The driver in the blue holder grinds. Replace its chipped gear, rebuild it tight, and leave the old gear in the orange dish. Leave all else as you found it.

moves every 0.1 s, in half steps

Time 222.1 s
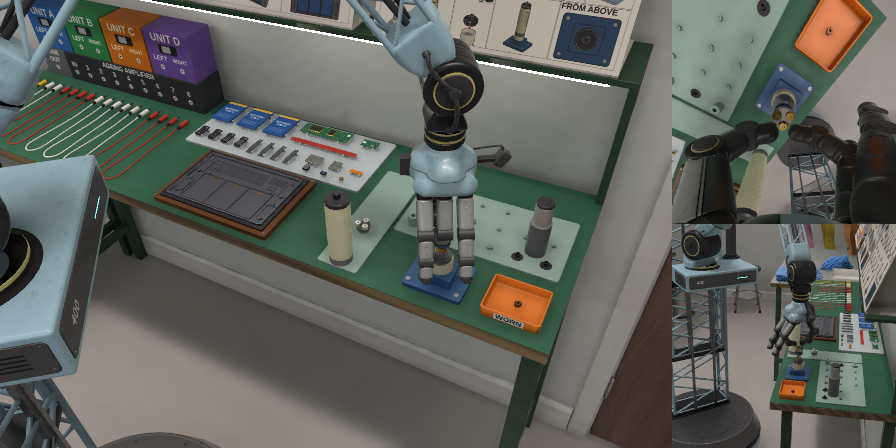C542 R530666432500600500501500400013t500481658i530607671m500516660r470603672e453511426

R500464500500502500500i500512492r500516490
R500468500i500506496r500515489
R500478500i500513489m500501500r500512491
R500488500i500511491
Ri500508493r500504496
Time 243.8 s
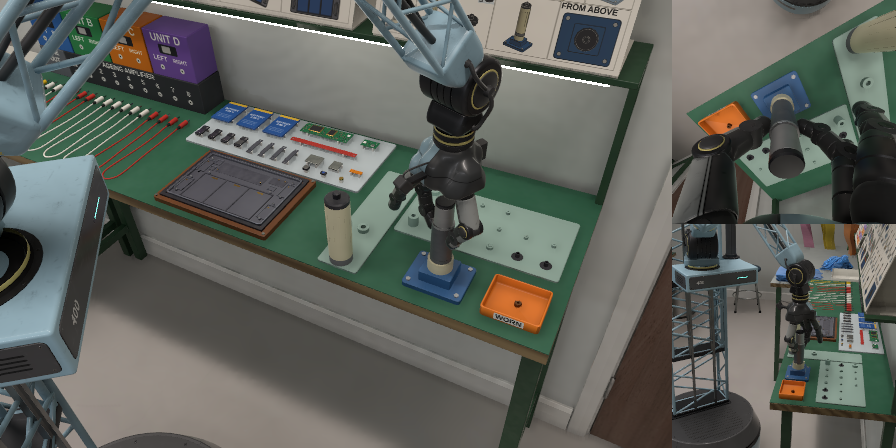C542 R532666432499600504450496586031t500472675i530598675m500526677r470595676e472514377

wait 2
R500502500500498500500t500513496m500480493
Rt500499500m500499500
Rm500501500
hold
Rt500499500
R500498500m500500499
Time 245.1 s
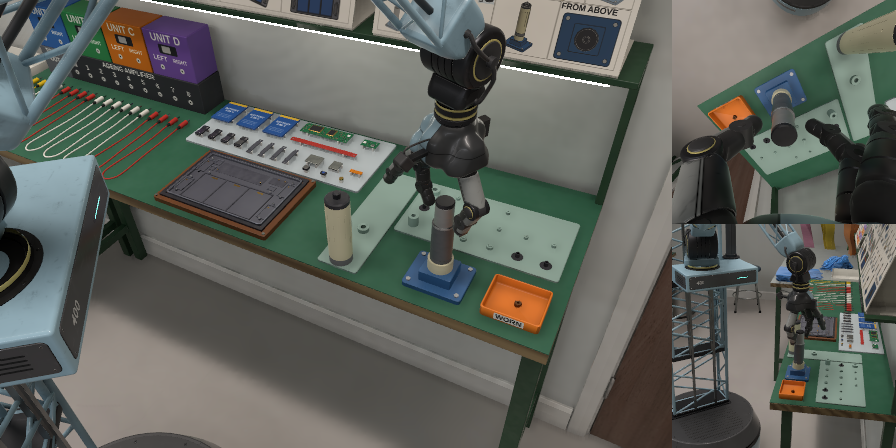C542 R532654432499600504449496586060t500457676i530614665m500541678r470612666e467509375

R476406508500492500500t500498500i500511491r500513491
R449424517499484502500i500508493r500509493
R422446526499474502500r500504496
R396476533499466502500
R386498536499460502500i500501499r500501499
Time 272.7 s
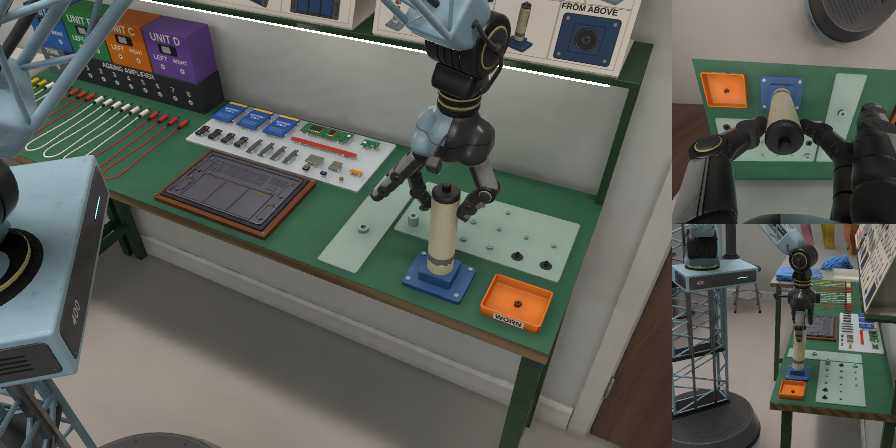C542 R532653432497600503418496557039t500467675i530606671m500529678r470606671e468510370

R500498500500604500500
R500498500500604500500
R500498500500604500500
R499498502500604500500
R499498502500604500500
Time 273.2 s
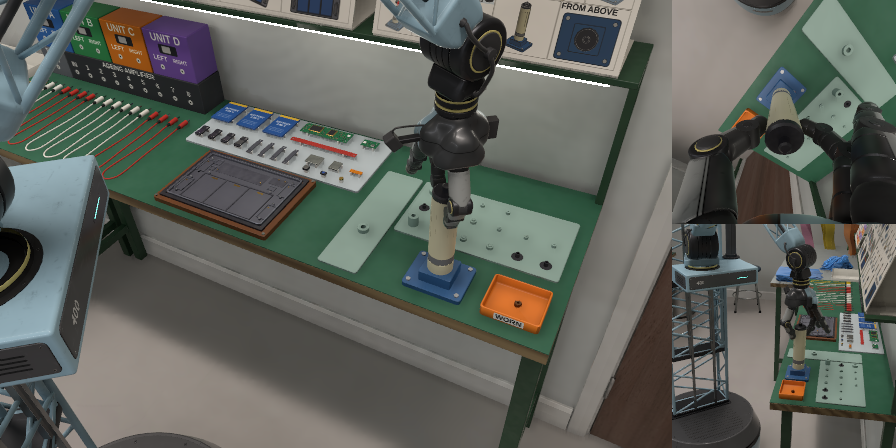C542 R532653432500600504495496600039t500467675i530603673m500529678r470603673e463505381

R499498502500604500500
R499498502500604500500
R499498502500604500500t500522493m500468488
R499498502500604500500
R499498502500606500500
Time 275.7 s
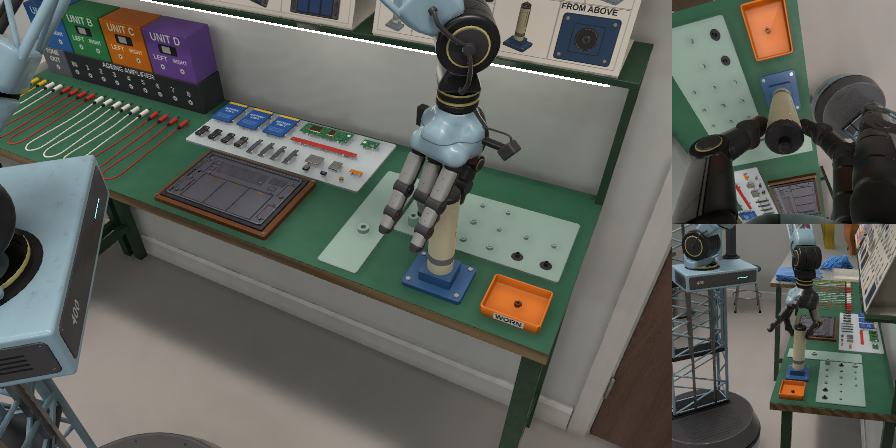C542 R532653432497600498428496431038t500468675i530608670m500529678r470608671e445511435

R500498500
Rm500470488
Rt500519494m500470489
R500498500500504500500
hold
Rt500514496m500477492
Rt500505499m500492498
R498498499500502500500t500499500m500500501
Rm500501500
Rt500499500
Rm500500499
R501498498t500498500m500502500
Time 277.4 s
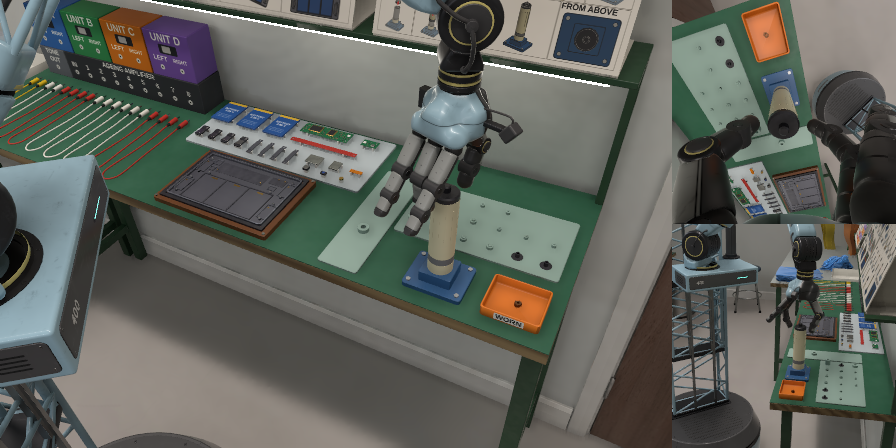C542 R532643432497600498426496433069t500453676i530614666m500544678r470614666e440506434

R495404490t500489500i500506495m500511500r500506495
R494412487t500488500i500509493m500511500r500509493
R494426487t500488500i500507494m500512500
R493448489
R495466492
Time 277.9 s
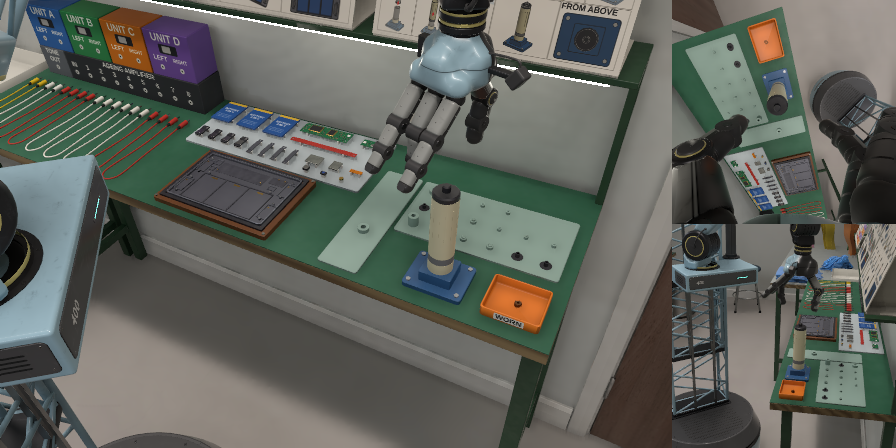C542 R531623429497600498426496433101t500437676i530624658m500561678r470623658e432498427

R498484495r500502498
R500492500500502500500
R500498500
hold
hold
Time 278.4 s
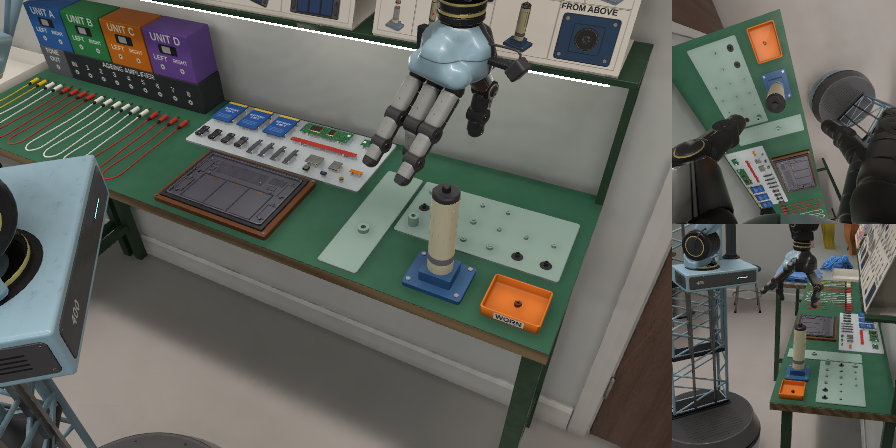C542 R530621428497600498425496434104t500435676i530624658m500563678r470623659e431497426

hold
hold
hold
hold
hold
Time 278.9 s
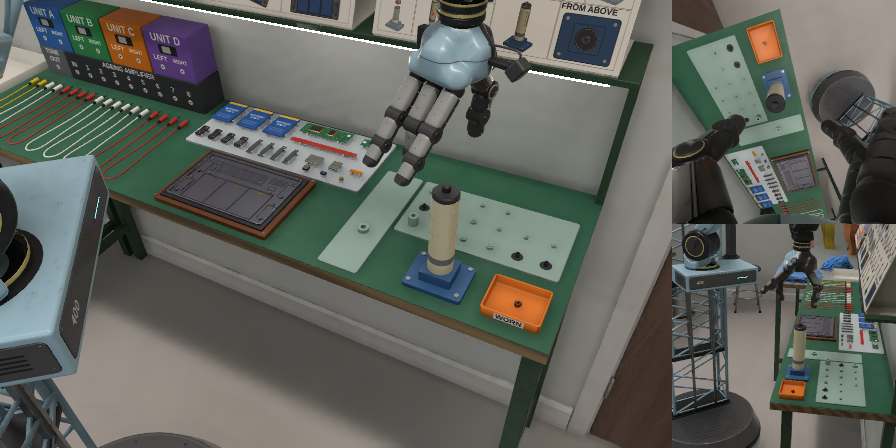C542 R531621428497600498425496434104t500435676i530624658m500563678r470623659e431497426

hold
hold
hold
hold
hold
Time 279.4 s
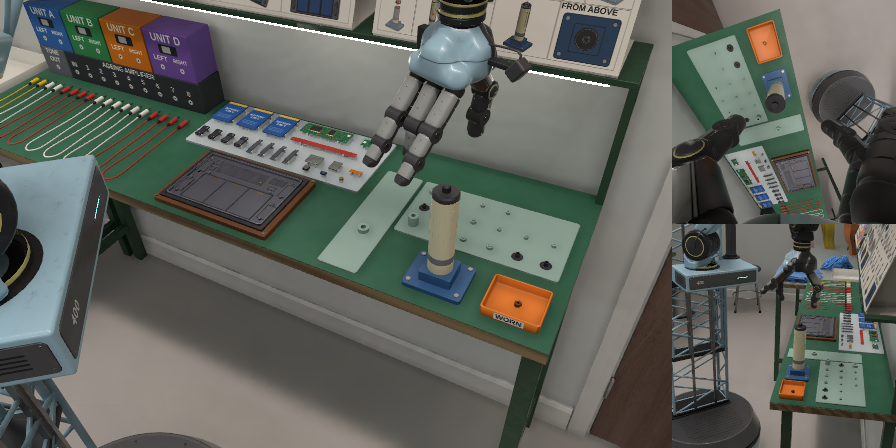C542 R531621429497600498425496434104t500435676i530624658m500563678r470623659e431497426

done
